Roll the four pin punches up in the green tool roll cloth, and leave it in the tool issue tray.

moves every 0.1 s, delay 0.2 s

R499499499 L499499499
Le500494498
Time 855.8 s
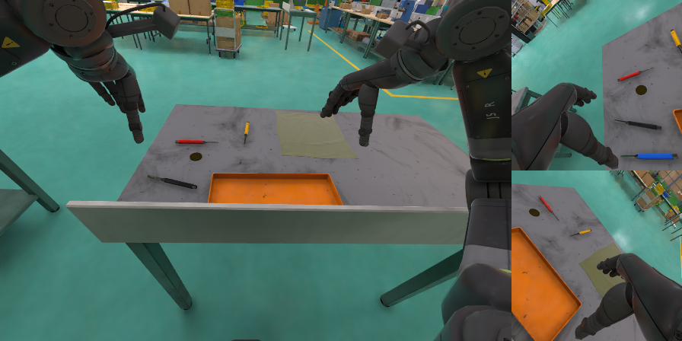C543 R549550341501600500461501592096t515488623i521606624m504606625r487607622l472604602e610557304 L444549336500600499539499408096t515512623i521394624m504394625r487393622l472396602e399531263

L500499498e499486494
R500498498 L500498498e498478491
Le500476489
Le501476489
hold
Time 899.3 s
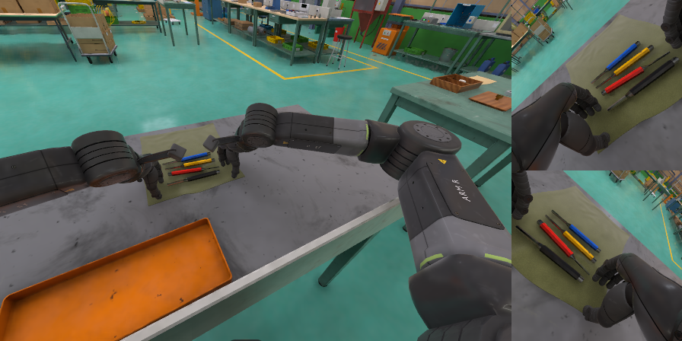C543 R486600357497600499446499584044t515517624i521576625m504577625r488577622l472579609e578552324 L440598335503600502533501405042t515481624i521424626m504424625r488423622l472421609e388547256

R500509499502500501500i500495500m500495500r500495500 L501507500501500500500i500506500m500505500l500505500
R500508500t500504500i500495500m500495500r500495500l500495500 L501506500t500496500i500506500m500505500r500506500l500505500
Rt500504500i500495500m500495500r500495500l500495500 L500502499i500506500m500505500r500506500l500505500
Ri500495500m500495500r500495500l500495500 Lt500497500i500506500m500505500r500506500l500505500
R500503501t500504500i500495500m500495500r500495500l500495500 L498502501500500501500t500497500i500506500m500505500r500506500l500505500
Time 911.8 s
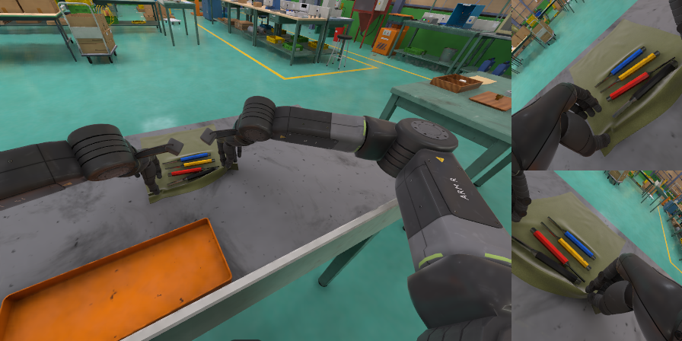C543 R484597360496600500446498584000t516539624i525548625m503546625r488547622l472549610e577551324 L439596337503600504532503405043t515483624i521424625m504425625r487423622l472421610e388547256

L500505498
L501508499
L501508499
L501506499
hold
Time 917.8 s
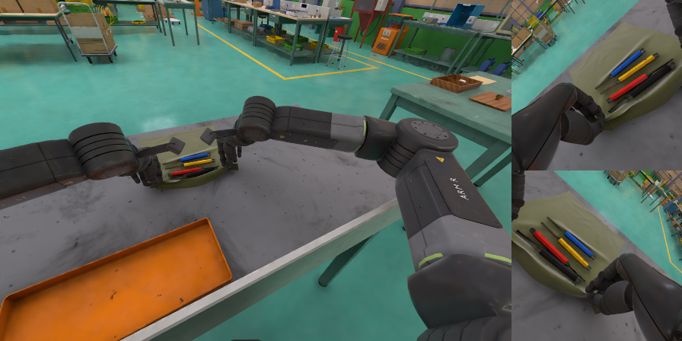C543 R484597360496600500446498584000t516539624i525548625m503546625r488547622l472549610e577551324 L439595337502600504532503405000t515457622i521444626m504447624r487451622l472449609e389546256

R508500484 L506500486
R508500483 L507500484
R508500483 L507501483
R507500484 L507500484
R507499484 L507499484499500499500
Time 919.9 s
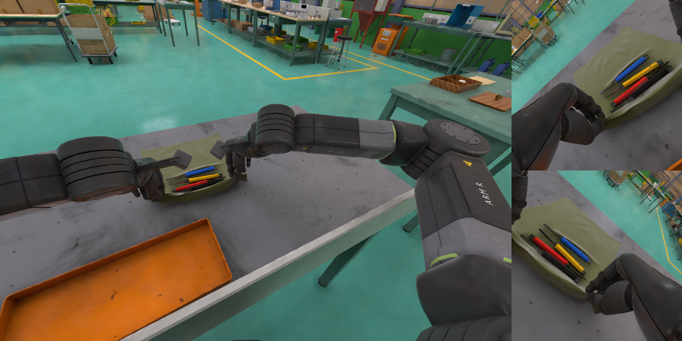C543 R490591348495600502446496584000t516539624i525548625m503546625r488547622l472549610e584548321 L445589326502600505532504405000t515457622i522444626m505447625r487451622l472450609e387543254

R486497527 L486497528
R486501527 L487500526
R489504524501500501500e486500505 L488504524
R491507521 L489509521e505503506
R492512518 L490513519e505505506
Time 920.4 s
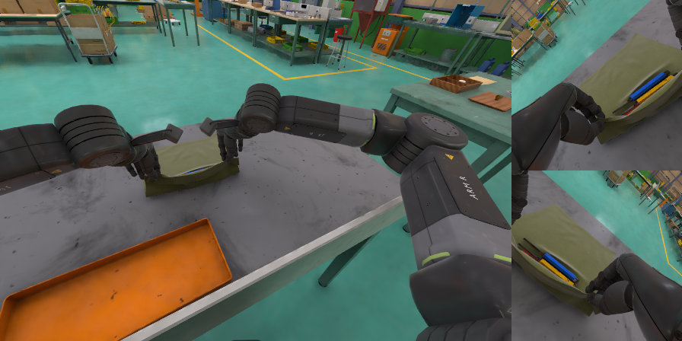C543 R484590361495600502446496584000t516539624i525548625m503546625r488547622l472549610e577548324 L439588339502600505532504405000t515457622i522444626m505447625r487451622l472450609e389543256

R492516516 L492514516
R493517512 L493516512
R494514510 L494516510
R497508505 L496510506
hold
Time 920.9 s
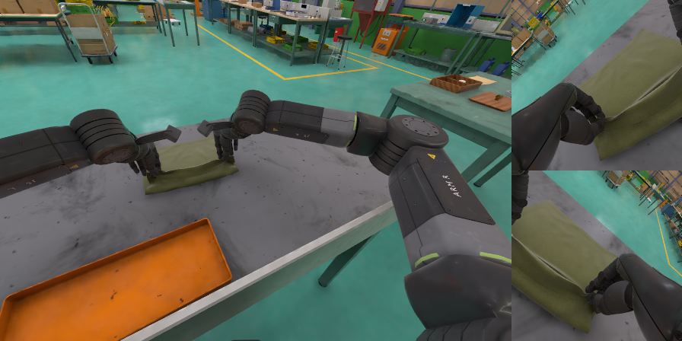C543 R480597368495600502446495584000t516539624i525548625m503546625r488547622l472549610e572550325 L435595346502600505532504405000t515457622i522444626m505447625r487451622l472450609e391546259

hold
hold
hold
hold
hold
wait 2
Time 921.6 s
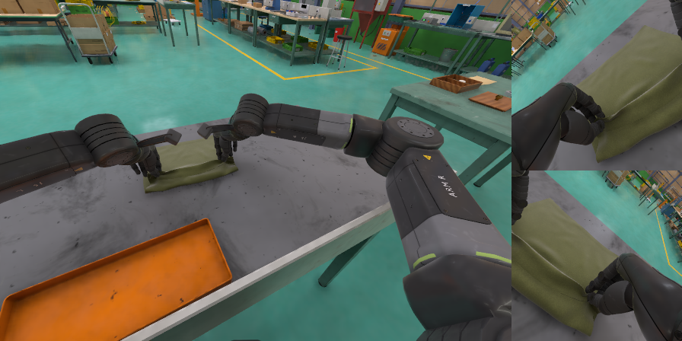C543 R480598369495600502446495584000t516539624i525548625m503546625r488547622l472549610e572551325 L435597347502600505532504405000t515457622i522444626m505447625r487451622l472450609e391547259

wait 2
Rt502521491i495491496m501497498r499503500l499503500 L500498499t502486493i499512495m500502498r500497500l499497501
R499498500t500503497i497505500m500512500r499514502l498513501 Lt501502499i499498499m499491500r500489501l498488502
R499497500t500484500i499523502m499528503r499524501l499525501 L500497499t500520502i499484500m499485501r499480501l499476501
R499496499t500478500i500523500m500527500r500523499l501525500 L500497499t500525502i499482500m500481501r500477501
R500494499t500477501i498519499m501518499r501515499 L500494499t499523502i500482500m500485501r501486499l501488499
R500491499t500489500i498510498r501508499l502507499 L500491499t499511500i500492500m500491500r501491499l502493498
R499485501i499505500 L499485500
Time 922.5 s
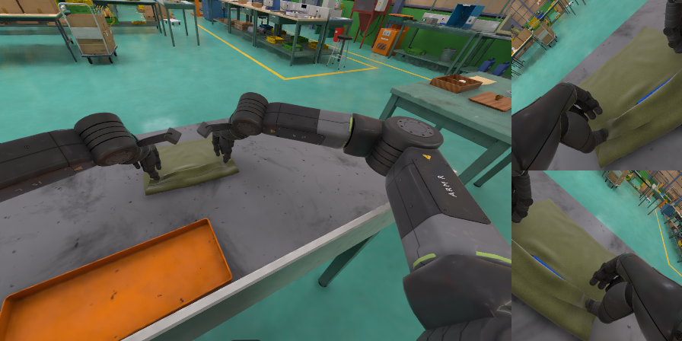C543 R479597369495600502446495584037t515521624i522572626m503574626r487573622l472576610e571551325 L435596347502600505532504405037t515479624i521427625m504428625r487427623l471426610e391547259

R498481503l500501499 L498481503l501496499
R495480509 L495479509
R493483515 L492482515
R490487519 L489487519
R490491518 L490492518
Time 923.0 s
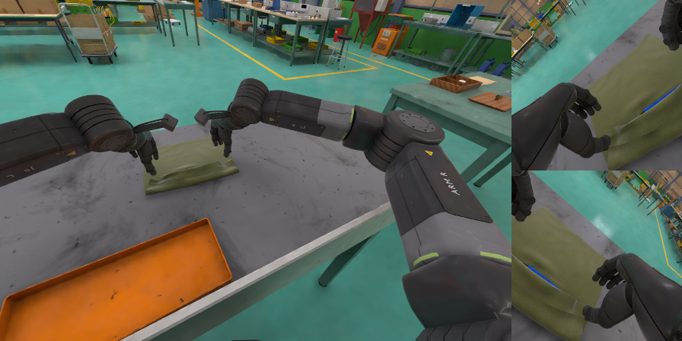C543 R478590373495600503446495584045t515517624i521577626m504576625r487576622l472578609e568547326 L433588351502600505532504405045t515483624i521424625m504424625r488424622l473421609e393543260

R493495511 L494495511
R497497504 L497497504
R500498499
hold
hold
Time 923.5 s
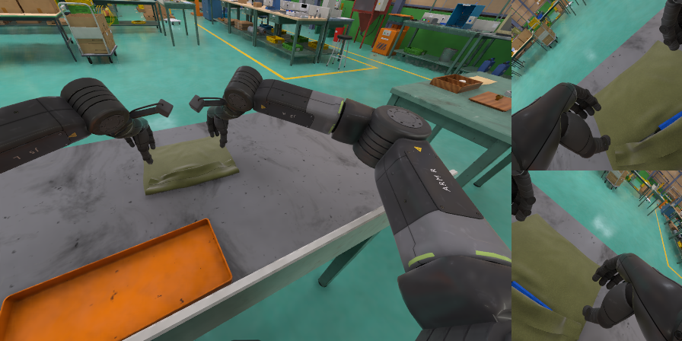C543 R475588378495600502446495584045t515517624i521577626m504576625r487576622l472579609e564547327 L430586356502600505532504405045t515483624i521424625m504424625r488424622l473421609e395543262

hold
R495503509t500503500i500497499m500498500r500498500l500498500 L495503508t500497500i500503500m500502500r500502500l500503500
R490507520499500499500t500506500i500496499m500499500 L490507518499500500500t501494500
R485512531498500499500t500502500i500498500m500498500 L484512529498500499500t500498500i500502500l500502500
R483514536498500499500t500506499i500497500 L481514533t500494500i500504500m500502500
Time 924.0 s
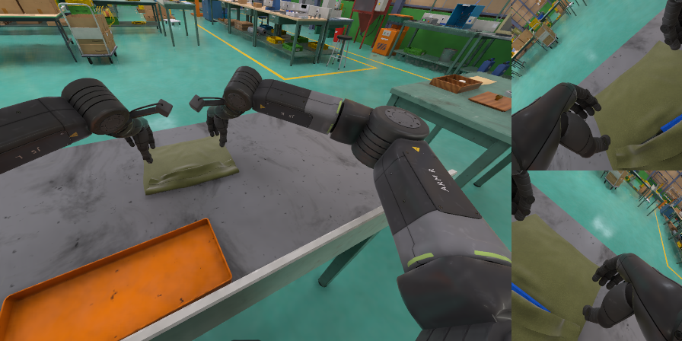C543 R473589382495600502446496584040t515519624i521574625m504575625r487575622l472577609e560547328 L428587359502600505532504405040t515481624i521426625m504425625r488425622l472423609e397544264

R484517535t501514497i500492499m500496499 L482517533t500501500i501500500m500501500
R486519529t500499500i500501500m500499500 L485518528500500500500i500499500
R490519520 L488519521
R494517513t499491502i500505501 L492516513
R497513506 L496514506
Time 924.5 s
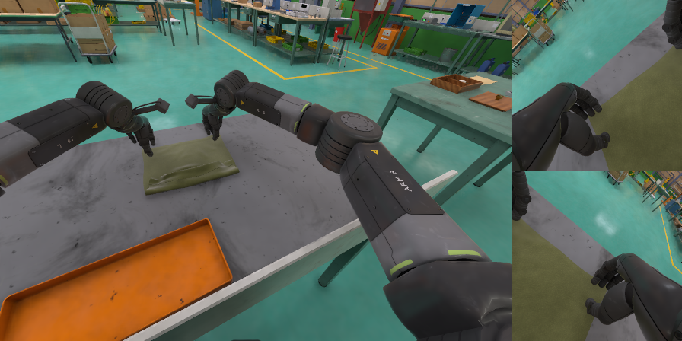C543 R467598396496600499446499584034t515524623i521572625m504573625r487575622l472577609e543552327 L421596373503600502532501405038t515480624i521426625m504427625r488425622l472424609e408550272

R499510502 L499510502
R500506499 L501506499
L501502499
Lm500499500
Lt500500501
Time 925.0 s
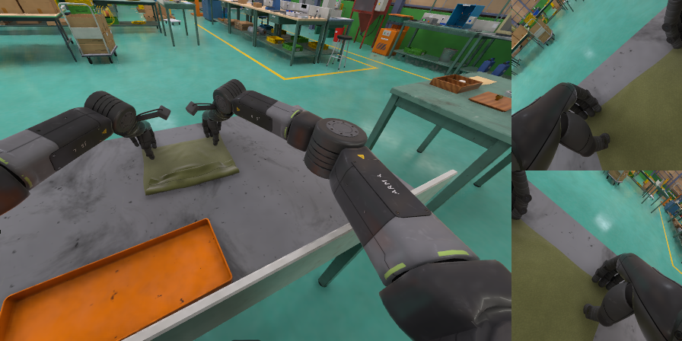C543 R466602399496600500446498584038t515520624i521574626m504573625r487575622l472577609e540554327 L420600376503600503532502405039t515480624i521426625m504427625r488425622l472424609e410552273

Lt500500501
Rt500505500i500494500m500496500r500494500l500494500 Lt500496500i500505500m500504500r500506500l500506500
L500502498t501495500
R500501498t500505500i500494500m500496500r500494500l500494500 Li500505500m500505500r500506500l500505500
Rt500505500i500494500m500496500r500494500l500495500 Lt501496500i500505500m500505500r500506500l500505500
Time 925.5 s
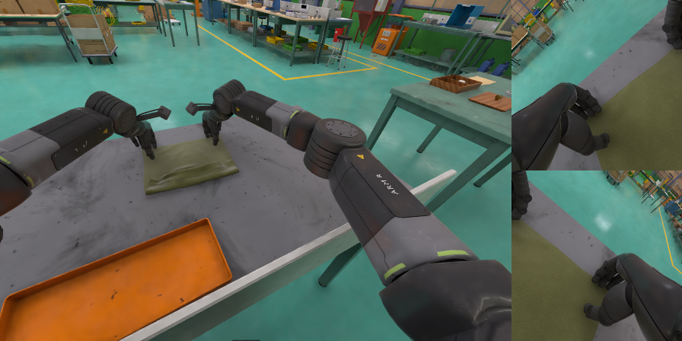C543 R466602399496600500446498584032t515523624i521570626m504570625r487570622l472572609e540555327 L420600376503600503532502405034t514478624i521430625m504429625r488430622l472428609e410552274

Ri500494500m500496500r500494500l500495500 Lt500496500i500505500r500506500l500505500
Rt500504500i500494500m500496500r500494500l500495500 Li500505500m500505500r500506500l500505500
Rt500504500i500494500m500496500r500494500l501495500 Lt500496500i500505500m500504500r500506500l500505500
Rt500505500i500494500m500496500r500494500l501495500 Lt500496500i500505500m500504500r500506500l500505500
Rt500505500i500494499m500496500r500494500l500495500 Lt500496500i500505500m500505500r500506499l500505500
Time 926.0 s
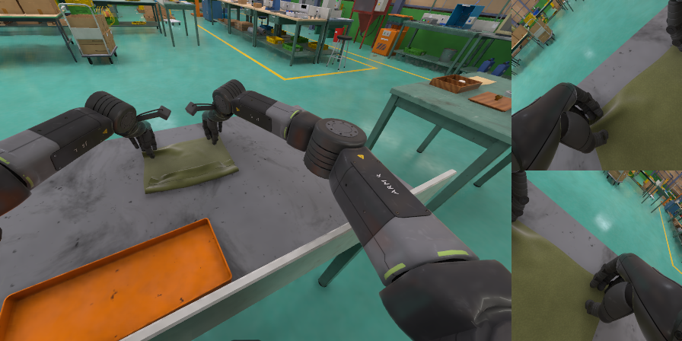C543 R465602399496600500446498584020t515528624i521561626m504564625r487561622l472565609e540554327 L420600376503600503532502405022t515473624i521437626m504436625r488439622l472435609e410552274

Rt500505500i500493499m500496500r500494500l500496500 Lt500495500i500506500r500506499l500505500
Rt500505500i500494500m500496500r500494500l500496500 Li500506500m500504500r500506500l500505500
Rt500505500m500496500r500494500l500495500 Lt501495500i500506500m500504500l501505500
Rt500506500i500495500m500495501r500494499 Lt500495500i500506499m500504500r500505500l501505500
R501501499t500506500i500495499m500495500r500495499l500495500 L500502498t500495500i500506499m500504500r500505500l500505500
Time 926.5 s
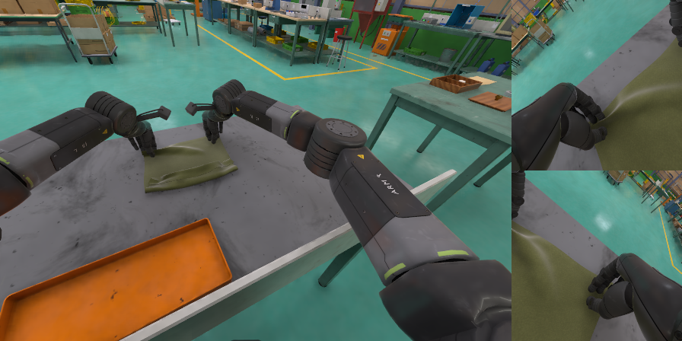C543 R465602399496600500446498584006t515534625i521552626m504558625r487552622l472557609e540554327 L420600376503600503532502405009t515468624i521445626m504443625r488448622l472443609e410552274

Rt500506500m500495500l500495500 L501502498t500495500i500505499m500504500l500505500
Rt500507500i500497499m500494500l500495500 L501501498t500495500i500504499m500504500l500505500
R502501499t500508499m500495500l501496500 L501501498t500494500m500504500
R502501498t500509499m500494500 Lt500499500m500505500
Rt500507498m500499499 L501502498t501499499m500505500
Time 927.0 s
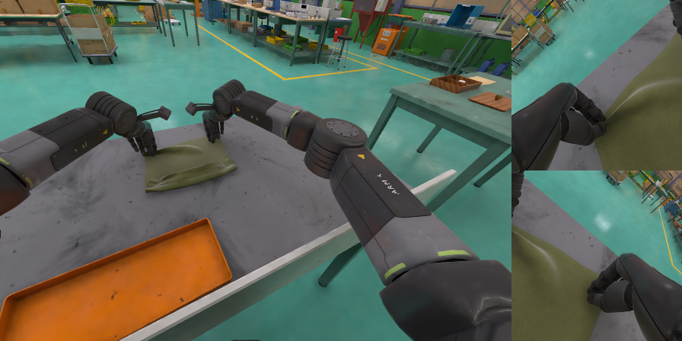C543 R465602399496600500446498584000t515539626i521549625m504550626r487547621l472550609e540554327 L420600376503600503532502405000t514463625i521449626m504448625r488453622l472451609e410552274

Rt501512496i499493498m500499499 L501502497t501493498i499503499m500501499
R502501498t501517494i499491496m500496498 Lt501487497i499504499m500500499
Rt501516495 L501502497t502483496i499506498m500501499
R502501498 Lt502485495
R501501498 L501502498t502485495i500509497
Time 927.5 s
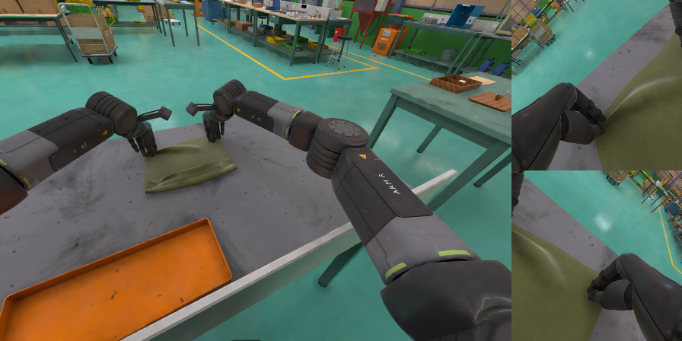C543 R466602398496600500446498584000t515543625i522551626m504548625r487547621l473549609e542554327 L421600375503600503532502405000t514462625i521448626m504449625r488453622l472452609e409552273

Lm501504498
hold
Lt502485495i498508497
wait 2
R501498499 L500502498
R501494499t502520493i497486495m501495498 Lt503478492i499512495m500506497
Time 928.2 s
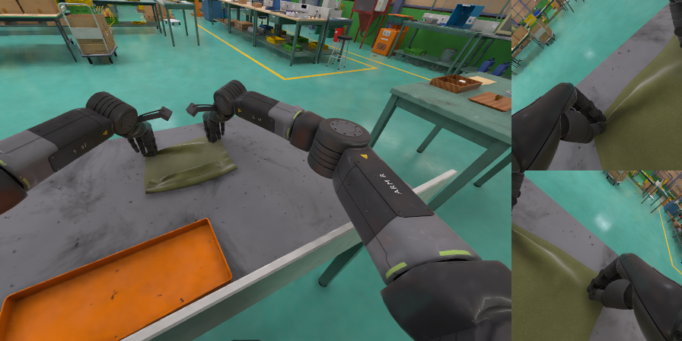C543 R466602398496600500446497584000t515544625i522551626m503547625r487547621l473549609e542554327 L421600375503600503532502405000t514462625i521449626m504449625r488453622l472452609e409552273

R500491499500500499500t503528488i497483493m501493496 L500499497t504471487i498516493m500508496
R499489500i497482492 L500495497t504470487
R499491502501500499500t504527488 L501491497
R499492503501500498500i498481492 L502487496i495510495
R498494504t501497500i499500500m501504500r500504500l500504500 L503487496
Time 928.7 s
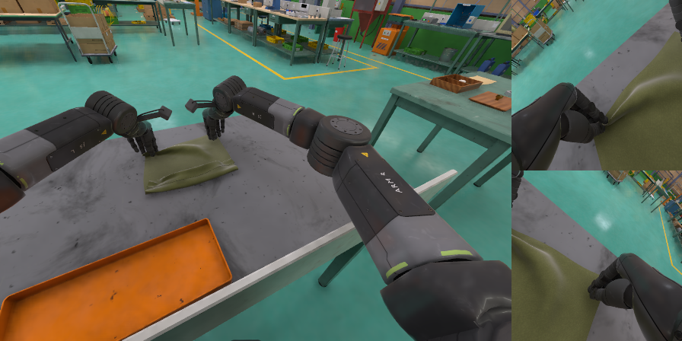C543 R466599398497600500446498584000t514546625i522551626m503547625r487547621l473549609e541553327 L421599374503600503532502405000t513460625i525455624m503449625r488453622l472452609e409551272

R498495504501500498500 L502488496
Li499513494
Rt501503498i499497498m501501500 L500496498
Rt502510496i499493497m500498499
Rt502517493i498490496m500496498
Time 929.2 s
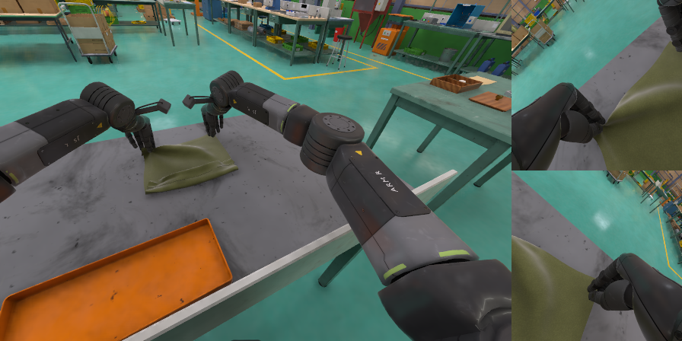C543 R466598400499600501446498584000t514543625i522552626m504550625r487551621l473553609e538552326 L422595374503600503532502405000t508460624i518452625m502446627r488453622l472452609e408549272

Rt503525489i498485494m501493497
Rt503522490i498486494m501494497 Lm503512494
Rt503517493i499488495m501496498
Rt503513495i499490496m500496498
Rt503514494i500489496
hold
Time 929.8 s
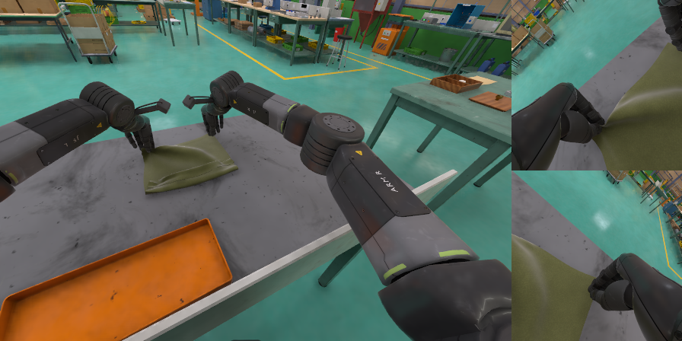C543 R466598400499600502446498584000t514546623i522552626m504550625r487551621l473553609e538552326 L422595374503600503532502405000t507460624i518452624m503446627r488453622l472452609e408549272

hold
Rt502513495i498490496
Rt502512495
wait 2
R499500498500499500500
R497501498499498500500t502505497i499497498m500502499r500505501l499505501
R496501498499498501500t501488501i500513502m500514501r500516501l498515501
R496500498499498501500t501475502i501520500m500520502r500519501l499518501
R496500498500497501500t501475502i501520500m500521501r501514500l500515500
R496501497500497501500t500482500i499513498r500510499l501509499
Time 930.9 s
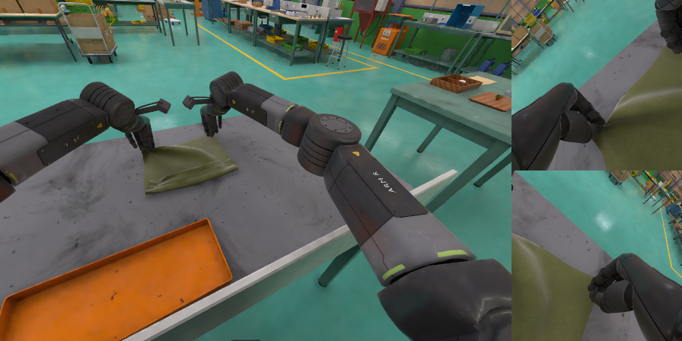C543 R464599400499600500444499583011t515536624i522562627m504562626r487565622l471566610e536552326 L422595374503600503532502405000t507460624i518452624m503446627r488453622l472452609e408549272

R496501498500497501500r500507499l501507499
R496502498l501505499
R498504498t500499500
R500506497
R501507498
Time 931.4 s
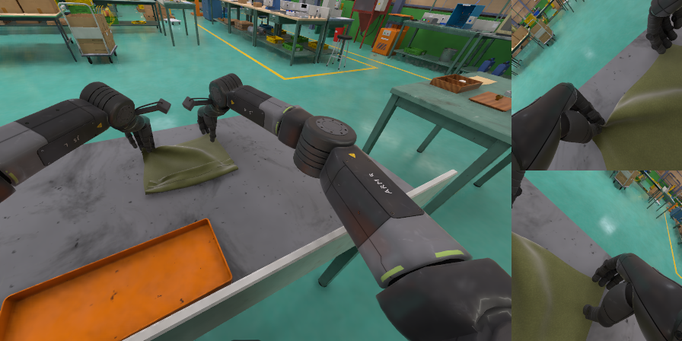C543 R462600400498600500441499581042t515518624i521575625m504575626r487576621l473578609e534553326 L422595374503600503532502405000t507460624i518452624m503446627r488453622l472452609e408549272

R501507498
R501505498
hold
hold
Rm500501499
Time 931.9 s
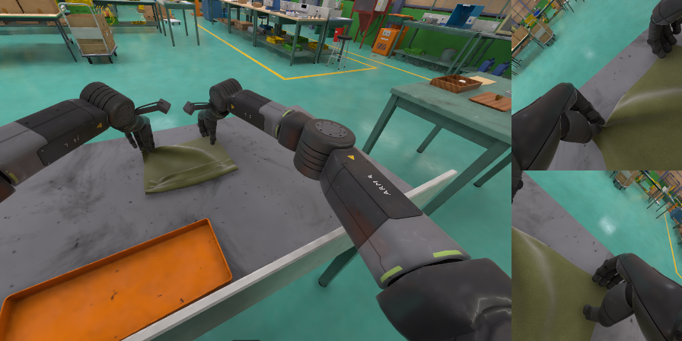C543 R462602400497600500441498581041t515519624i521575625m504575626r487576621l473578609e535555326 L422595374503600503532502405000t507460624i518452624m503446627r488453622l472452609e408549272

hold
Rt500505500i500496500m500495500r500495500l500495500
Rm500496500
Ri500496500m500496500l500495500
R501502498500500500500t500504500i500496500m500495500r500496500l500495500
Rt500504500i500496500r500496500l500495500
R502502498t501504500i500496500m500495500r500496500l500495500
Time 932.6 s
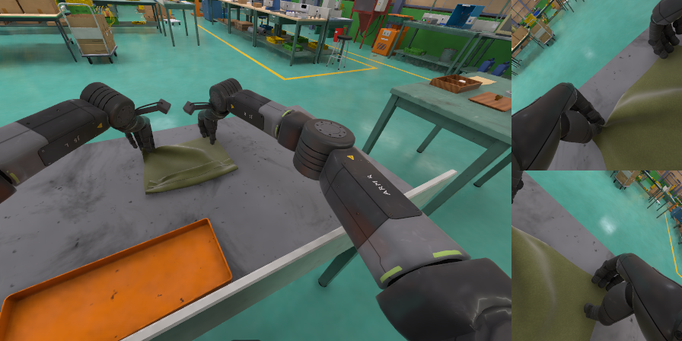C543 R462602400498600500441499581034t515522624i521571625m504571625r487571621l472572609e534555326 L422595374503600503532502405000t507460624i518452624m503446627r488453622l472452609e408549272

Rt501505500i500496500m500495500r500496500l500495500
R502502498t501505500i500496500m500495500r500496500l500495500
Rt500505500i500496500m500495500r500496500l500495500
R502502498t500505500i500496500m500495500r500496500l500495500
R502503498t500505500i500496500m500495500r500496500l500495500
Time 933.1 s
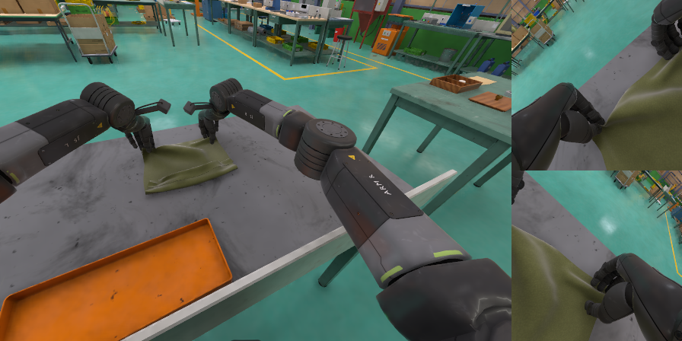C543 R463602399498600499441499581022t515527624i521564625m504563625r488565621l472564609e535555326 L422595374503600503532502405000t507460624i518452624m503446627r488453622l472452609e408549272

R502503498t500505500i500496500m500495500r500496500l500495500
R502503498t500505500i500496500m500495500r500496500l500495500
R502503498t500506500i500496500m500495500r500496500l500495500
Rt500506500i500496500m500495500r500495500l500495500
R501503498t500506500i500496500m500495500r500495500l501495500
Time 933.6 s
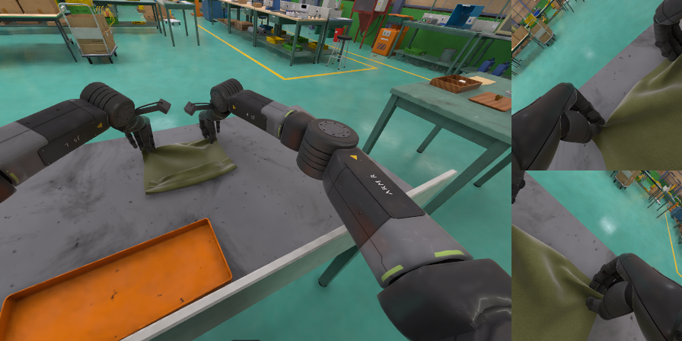C543 R463602399497600500441499581009t515533625i521558625m504555625r487558621l472556609e537555327 L422595374503600503532502405000t507460624i518452624m503446627r488453622l472452609e408549272

Rt500506500i500495500m500495500r500495500l501495500
Rt500507500i500495500m500495500r500495500
Rt500502499i500495499r500495500
Ri500494499r500495500
Rt500509498i499497499
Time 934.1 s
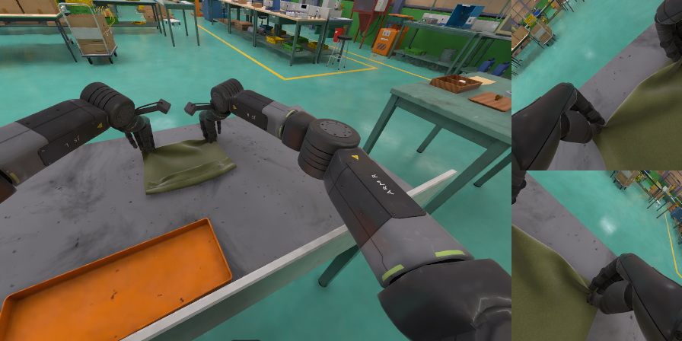C543 R463602399497600500441499581000t515537626i521553626m504549626r487551622l473549609e537555327 L422595374503600503532502405000t507460624i518452624m503446627r488453622l472452609e408549272

Rt501519494i499493497m501496497
R501502498t502528490i499489495m501494496
R502498498t503532486i499486493m501491495
R502494497
R503489496500501500500t502532486i496487494
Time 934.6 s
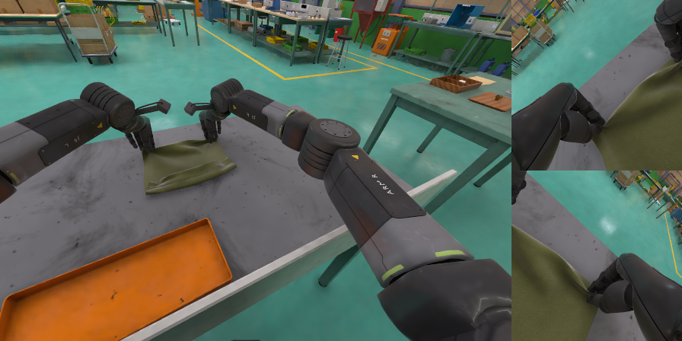C543 R463602399497600500441499581000t516538626i522550626m504549626r487547622l473549609e537554327 L422595374503600503532502405000t507460624i518452624m503446627r488453622l472452609e408549272

R504485495500502501500i494490495
R505486494500502501500i495488495
R504490495500502501500t505530487i498485493
R503494497
hold
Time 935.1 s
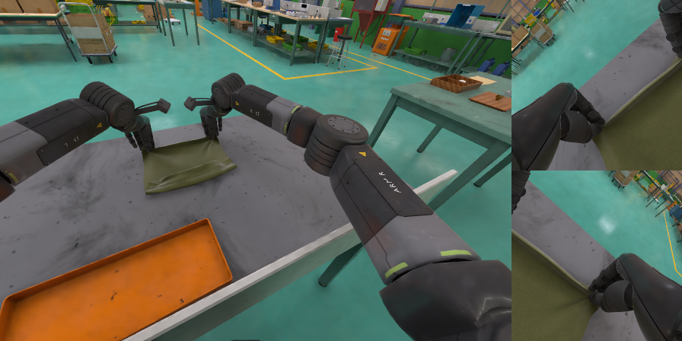C543 R465597397497600499443499582000t512541625i520552626m503551627r487547622l473549609e541552327 L422595374503600503532502405000t507460624i518452624m503446627r488453622l472452609e408549272

Rt505529488i494491496
L500499498
Ri495490495
Ri499486494
hold
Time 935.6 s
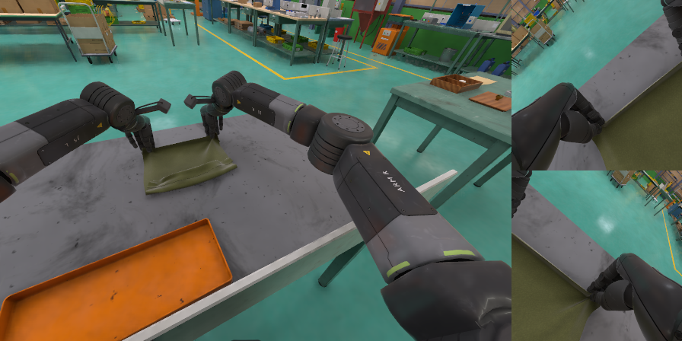C543 R465597396496600499443498582000t510543624i520549625m502554628r487547622l473549609e542552327 L422595374503600503532502405000t507460624i518452624m503446627r488453622l472452609e408549272

hold
hold
R505492491499501499500 L502492490499500500500
R509485482 L507484482498500500500
R513476473498502498500 L511475474497500499500
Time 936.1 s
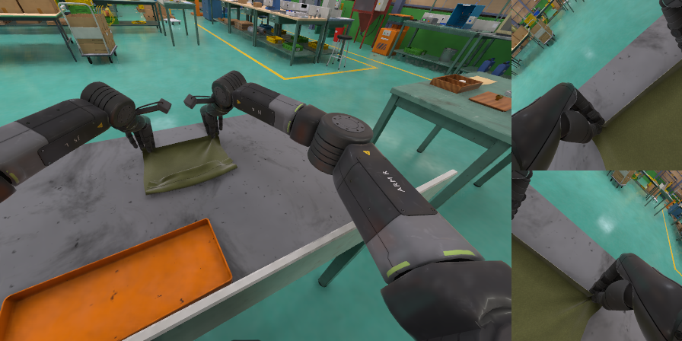C543 R466596395497600499444499583000t508542624i518549625m502555629r487547622l473549609e543551327 L422594373503600502532501405000t507460624i518452624m503446627r488453622l472452609e407549271

R515474468497502498500 L514472469496500499500
R517476465497502497500 L516475466496500498500
R518482463496501497500 L518482464495500498500
R519490461495501497500 L518491462495500498500
R519495460495500497500 L518498460494500498500
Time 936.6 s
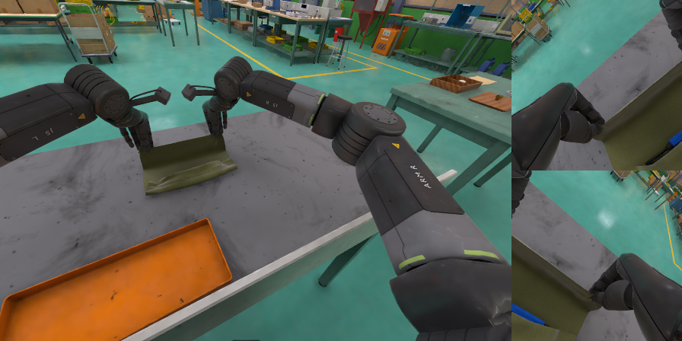C543 R473586381500600495446504584000t508542624i518549625m502555629r487547622l473549609e556545327 L429584359505600497532496405000t507460624i518452624m503446627r488453622l472452609e400542266

R520500459495500497500 L518502460494500498500
R519502460495500496500 L518503461494500498500
R518505462494500496500 L517505464494500498500
R515508466495500497500 L516508466495500499500
R513513470495500497500 L514513470495500499500
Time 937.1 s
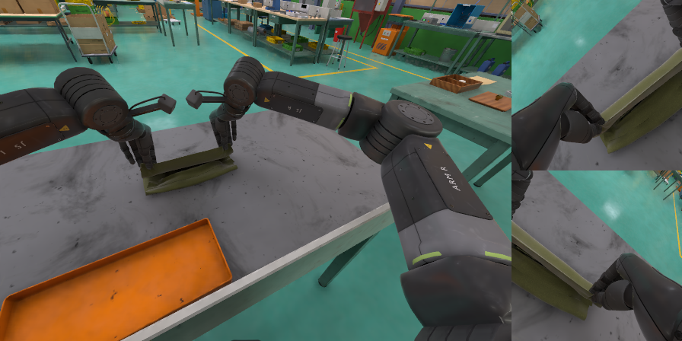C543 R481586363504599488447512584000t508542624i518549625m502555629r487547622l473549609e568544326 L438585341508599489532487406000t507460624i518452624m503446627r488453622l472452609e393540260

R512516474 L512516474496500499500
R511518477497500498500 L509517478496500499500
R510518480497500498500 L508517481497500499500
R508517482 L506516483
R507514485498500499500 L505515485498500499500
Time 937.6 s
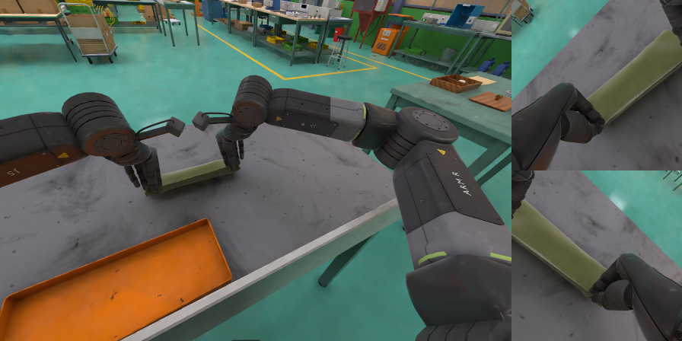C543 R487594351508598483448519583000t508542624i518549625m502555629r487547622l473549609e574547325 L444592330510598483532480407000t507460624i518452624m503446627r488453622l472452609e391543258

R504509491 L503509490
R502504496499500499500
R501500499
hold
hold
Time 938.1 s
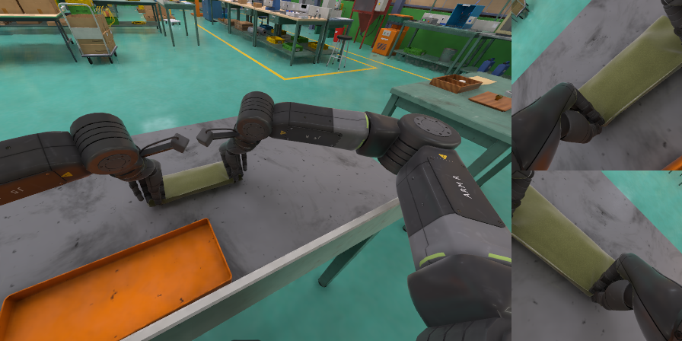C543 R489598347509598481448521583000t508542624i518549625m502555629r487547622l473549609e576549324 L446597326511598481532479408000t507460624i518452624m503446627r488453622l472452609e390545257

R501498497t509524491i502490496m503488494r500503501l499503501 L500498497t510477491i502510496m502508496r499497500l499497501
R502497495499500499500t508502498i503506500m502504497r499515502l497515502 L501497495499501500500t508497498i502495501m501493498r499485502l497487502
R503496493t507477501i502524502m501517498r499532502l498529501 L503496492498501499500t507521501i503472502m501479499r499468502l498474502
R504495491498499499500t506470500i501534501m500525497r499530499l500527500 L504495490497500499500t506530501i501467502m500474500r500469500l501468499
R504488491t503469499i500527499m500522498r501520498l503516499 L504488491t504529500i501472499m501482499r501481498l503477498
R502481496500500500500t501485499i500513498r501509498l502510498e501489499 L501481495501500500500t501514499i500486498m500489499r501492498
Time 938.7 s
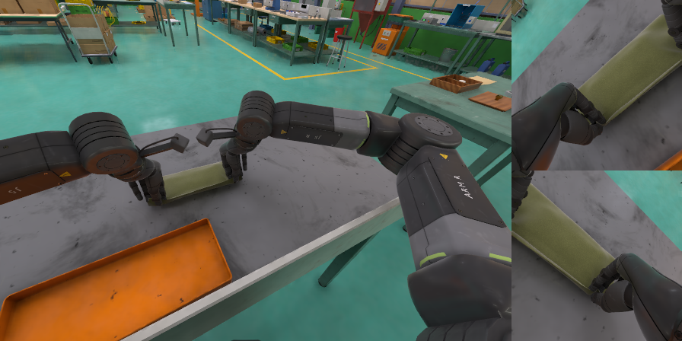C543 R490597345510597480448523582016t514533625i521563627m504565627r486569624l470570611e577548324 L446596324511597479531477408018t513469625i521439627m504433626r486430624l469433612e389544257

R496481513505499503500t500495500i500503499 L493480510506501502500
R491486530510498506500m500501500 L484485526511501503500m500497500
R487493542513497509500 L478493537514501505500
R486499544513497509500 L477500538515502505500t500499500
R489509532510498507500 L483510528512502504500
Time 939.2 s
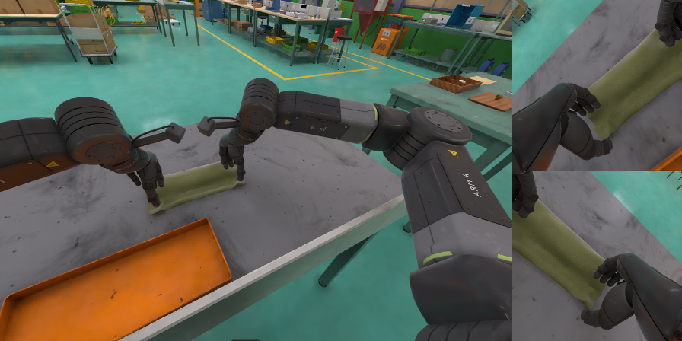C543 R489591352506599487445514583056t515511625i521583625m504582625r487583622l472584609e577546324 L443589329509599487531485406057t515489624i521418625m504417625r487417622l472416609e389542257

R493518517506499504500 L489518516508501502500
R497521505 L495522506
R499517501 L498518502
R500510499 L499510500
L500504499
